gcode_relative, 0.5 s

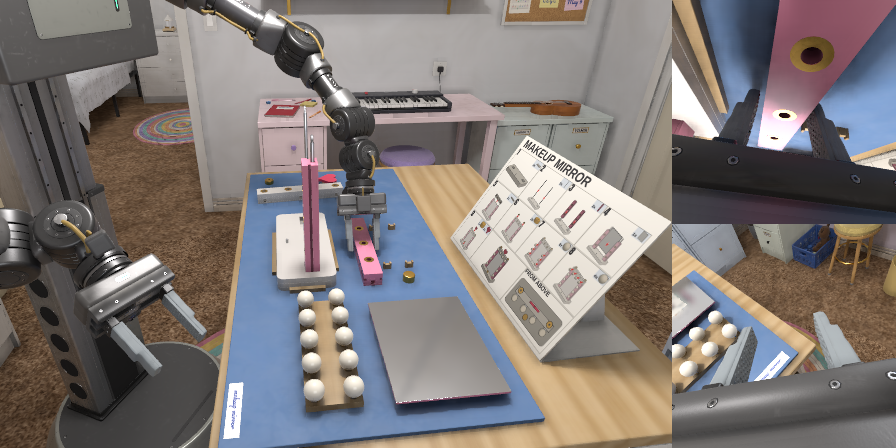R 546 -361 978, 85 -18 -50, -21 -98 0, 60. L 622 181 833, 23 -45 -86, 89 45 0, 49. Base. Camera 884 -684 1386, -31 82 -48, 93 36 0

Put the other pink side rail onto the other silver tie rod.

T2 G91 G1 X0.1 Y-0.3 Z-3.3 A-0.1 B0.1 C0.0 S29.9
